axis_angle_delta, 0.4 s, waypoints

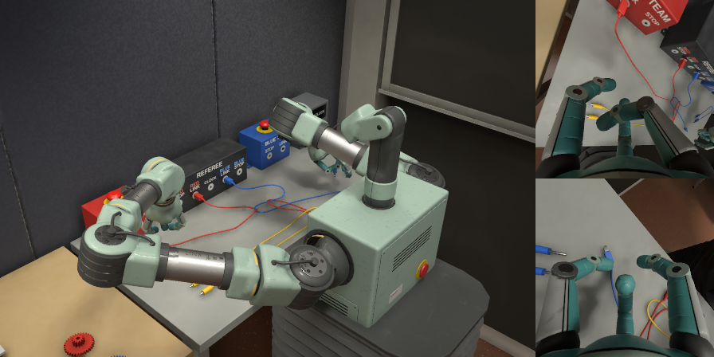R 405 -422 82, -57 -30 -76, -38 92 -8, 34, tips 0 -27 140, 24 14 146, 18 -10 95. L 515 198 165, 44 -25 -87, 75 -43 50, 33, tips 0 -29 102, 20 -11 147, -19 -11 147. Base. Camera -474 884 1027, 57 -63 -53, -73 -68 1

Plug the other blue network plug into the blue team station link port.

right position: -0.3 -2.7 -7.3; rotation: -0.48 0.00 0.88 12.2; gripper: 3.4; thumb: 0.0 0.1 0.0; index: 0.0 0.0 0.0; middle: 0.0 0.0 0.0
left position: 0.0 0.0 0.1; rotation: 0.83 -0.54 -0.11 0.1; gripper: 3.3; thumb: 0.0 0.0 0.0; index: 0.0 0.0 0.0; middle: 0.0 0.0 0.0
base: 0.0 0.0 0.0
